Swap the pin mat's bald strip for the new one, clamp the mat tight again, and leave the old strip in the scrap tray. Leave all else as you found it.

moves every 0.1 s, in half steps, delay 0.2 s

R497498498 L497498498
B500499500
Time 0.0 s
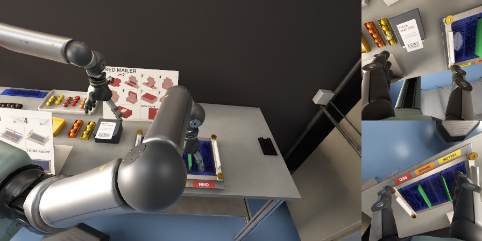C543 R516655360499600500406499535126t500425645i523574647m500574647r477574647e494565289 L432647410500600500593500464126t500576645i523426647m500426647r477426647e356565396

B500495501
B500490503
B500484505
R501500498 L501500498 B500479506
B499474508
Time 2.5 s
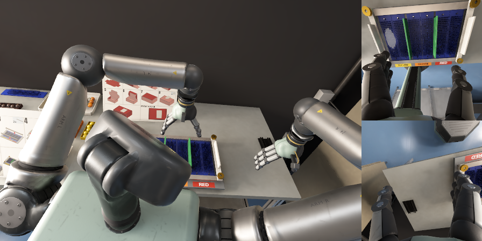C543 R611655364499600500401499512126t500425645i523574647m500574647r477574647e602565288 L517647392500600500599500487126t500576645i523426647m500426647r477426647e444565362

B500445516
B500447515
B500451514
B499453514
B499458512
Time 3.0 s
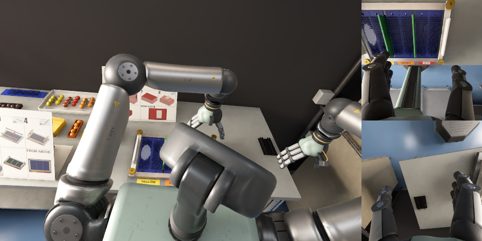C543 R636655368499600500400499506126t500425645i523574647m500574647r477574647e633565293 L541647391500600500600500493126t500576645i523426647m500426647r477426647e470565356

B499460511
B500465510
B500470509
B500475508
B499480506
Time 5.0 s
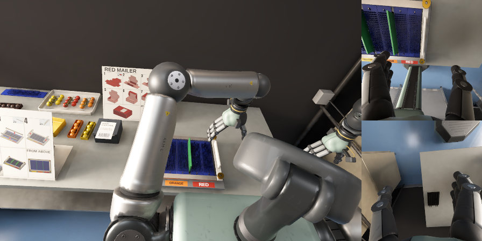C543 R661655374499600500400499500126t500426645i523572647m500572647r477572647e665565299 L561647390500600500600500499126t500574645i523427647m500427647r477427647e497565351

Rt500510500i500490500m500490500r500490500 L411526479501514502500t500490500i500510500m500510500r500510500
Rt500508500i500489500m500489500r500489500 L406526479501514502500t500492500i500510500m500510500r500510500
Rt500507499i500489499m500489499r500489499 L405526478503514501500t500493500i500511500m500511500r500511500
Rt500506499i500489499m500489499r500489499 L407526476503514501500t500494500i500511500m500511500r500511500
Rt500506500i500490500m500490500r500490500 L405528478501516502500t500493500i500511500m500511500r500511500
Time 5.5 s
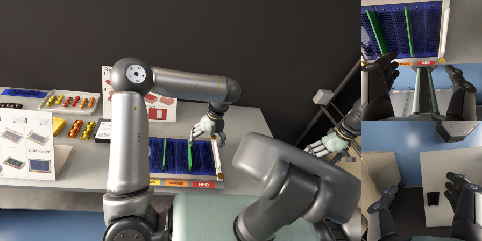C543 R660655374499600500400499500101t500439646i523557647m500557647r477557647e665565299 L539654385499600502599501486101t500561646i523443647m500443647r477443647e475565352

Rt500507499i500489500m500489500r500489500 L403528479501516502500t500493500i500511500m500511500r500511500e423508476
Rt500508499i500489500m500489500r500489500 L405526478501514502500t500492499i500511500m500511500r500511500
Rt500510500i500488500m500488500r500488500 L405526478503514501500t500491499i500512500m500512500r500512500
Rt500510500i500488500m500488500r500488500 L403526479503516501500t500490500i500512500m500512500r500512500
Rt500510500i500488500m500488500r500488500 L402528477501516502500t500490500i500512500m500512500r500512500
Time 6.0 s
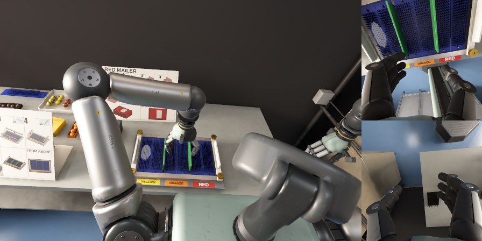C543 R661655374499600500400499500075t500448645i523541646m500541646r477541646e665565299 L513662380499600504596502472075t500552645i523459647m500459647r477459647e451568346

Rt500510500i500494500m500494500r500494500 L404528476501514502500t500490500i500505500m500505500r500505500e427524460
Rt500510500i500495500m500495500r500495500 L408526478503514501500t500490500i500505500m500505500r500505500e428528454
Rt500511500i500496500m500496500r500496500 L405526478503514501500t500490500i500504500m500504500r500504500e428536450
Rt500512500i500497500m500497500r500497500 L405528478503514501500t500489500
Rt500504500i500497500m500497500r500497500 L411526479501514502500t500496499i500503499m500503499r500503499
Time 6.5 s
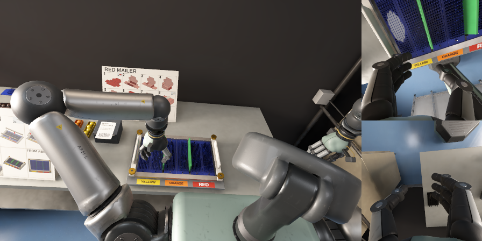C543 R660655374499600500400499500052t500460645i523529647m500529647r477529647e665565300 L490669375500600506592503460052t500540645i523470647m500470647r477470647e428575334

Rt500516496i500491498m500491498r500491498 L419524481501512502500t500484496i500509498m500509498r500509498
Rt500502500i500499500m500499500r500499500 L440516485501510502500t500498500i500500499m500500499r500500499
Rt500504500i500499500m500499500r500499500 L462510490501506502500t500498500i500499500m500499500r500499500
Rt500498501i500504501m500504501r500504501 L483504494t500502501i500496501m500496501r500496501
L495500496501500502500
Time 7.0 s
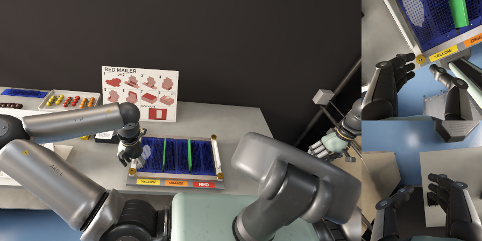C543 R660655374499600500400499500030t500474644i523522646m500522646r477522646e665565300 L468676370501600508586503449031t500526644i523478646m500478646r477478646e411588320

hold
hold
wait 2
R500498496
R500496496 L498498497
hold
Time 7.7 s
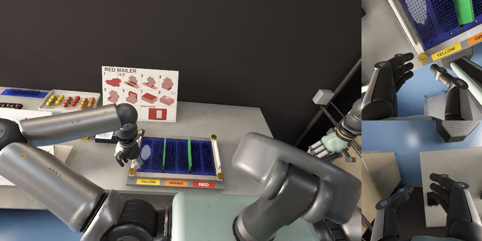C543 R660655374499600500400499500035t500473644i523525647m500525647r477525647e665565300 L465676370500600509586505448036t500528644i523474647m500474647r477474647e410590318

hold
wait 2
R501500497
R501500495501502502500
R503502493502506503500
R504504491503510505500
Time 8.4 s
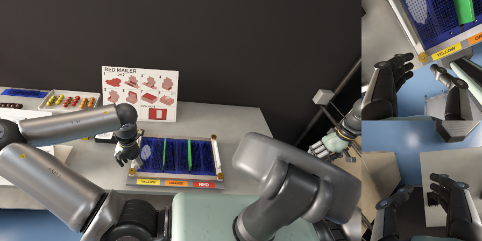C543 R660655374499600500400499500035t500473644i523525647m500525647r477525647e665565299 L465676370500600509586505448036t500528644i523474647m500474647r477474647e409590318

R507506489503512505500
R509506488502512508500
R506510487504514511500
R505514485505518513500
R502516485504520514500
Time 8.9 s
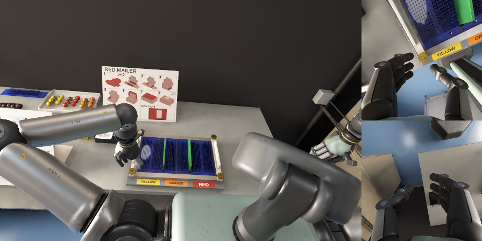C543 R662657372494600502401494508035t500473644i523525647m500525647r477525647e669568295 L465676370500600509586504448036t500528644i523474647m500474647r477474647e409590318

R499520487502520515500
R495524487501522518500
R488528491502522520500
R480530493502520522500
R472532496501520525500
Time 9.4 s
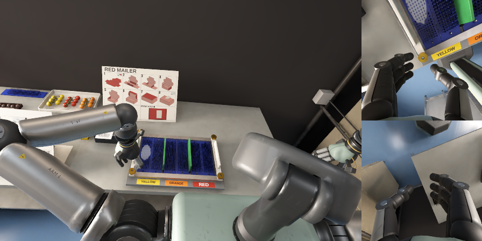C543 R662662369481598508406479527035t500473644i523525647m500525647r477525647e677579288 L465676370500600509586504448036t500528644i523474647m500474647r477474647e409590318

R465532500501520525500e529572490
R455532506499518526500e528578497
R444532512497514525500e526576508
R432530515495512526500e521578520
R424524517495510526500e517580525
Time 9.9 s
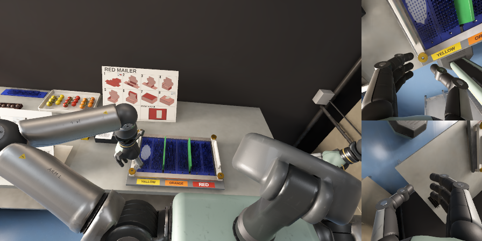C543 R653671369461591514420459544035t500473644i523525647m500525647r477525647e685597283 L465676370500600509586504448036t500528644i523474647m500474647r477474647e410590318

R413520522493506527500e512578539
R405512524492502526500e509572550
R399506523492500521500
R394500521491498520500e497560565
R386494517489494516500e491550575
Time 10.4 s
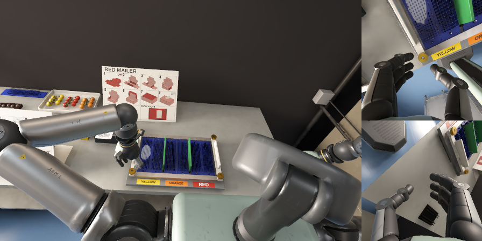C543 R630677375440579512436444553035t500473644i523525647m500525647r477525647e689618292 L465676370500600509586505448036t500528644i523474647m500474647r477474647e410590318

R386488512489490513500e484538582
R378478510489488509500e476524593
R385478503490488503500e473514595
R393478496490488499500e466502588 L499500498
R401478490492488495500e465488589
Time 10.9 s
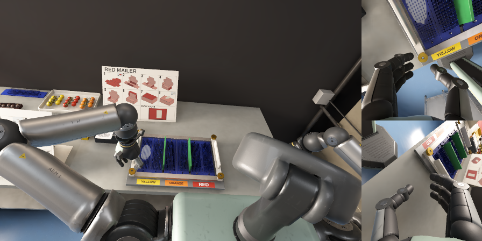C543 R603675379430571501441441555035t500473644i523525647m500525647r477525647e685630313 L465676370500600509586505448036t500528644i523474647m500474647r477474647e410590318

R410478486494488490500e459476587
R416482480495488487500e455464581
R427484479495488484500e451454574
R437486477498490480500e449448567
R449492477498492478500e449442559
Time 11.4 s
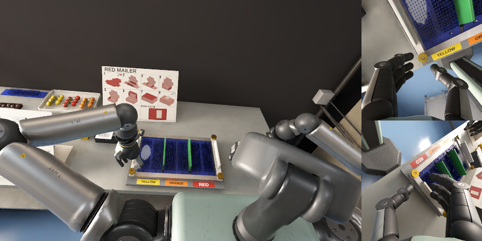C543 R573670377436575486430450551035t500473644i523525647m500525647r477525647e675625337 L465677370500600509586505448036t500528644i523474647m500474647r477474647e410590318

R459494478501494474500e446438553
R469496479502496473500e444432543
R475498482505498474500e445428533
R486500488506502475500e446432523
R494500490508502474500e447434517
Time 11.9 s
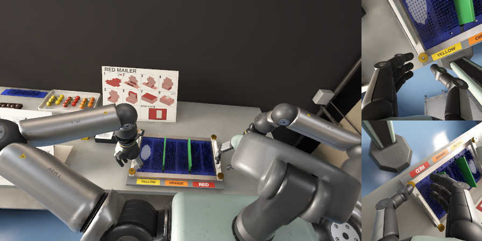C543 R560668371456588481417468546035t500473644i523525647m500525647r477525647e660608352 L465676370500600509586505448036t500528644i523474647m500474647r477474647e410590318

R500500493508502474500e449436512
R504500495509504476500e450440506
R508500498510506478500e454446502
R512500500508506479500e460450499
R513498502508506481500e463456497
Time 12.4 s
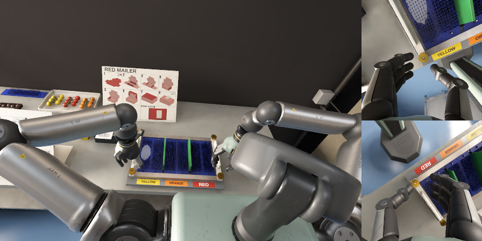C543 R558669369478597488412486546035t500473644i523525647m500525647r477525647e646590356 L465676370500600509586504448036t500528644i523474647m500474647r477474647e410590318

R513498502509506483500e466460494
R513498502508506486500e471466494
R513496502507504489500e476474495
R511496503507502491500e481480495
R507498500505502492500e485486498
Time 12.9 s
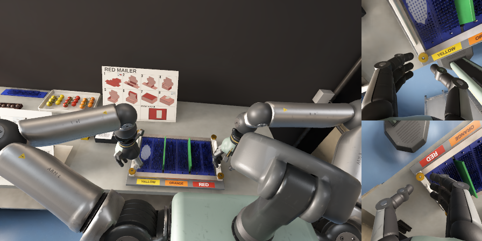C543 R562669370494600496414497551035t500473644i523525647m500525647r477525647e637578354 L465676370500600509586504448036t500528644i523474647m500474647r477474647e410590318

R506498499
hold
hold
hold
hold
hold
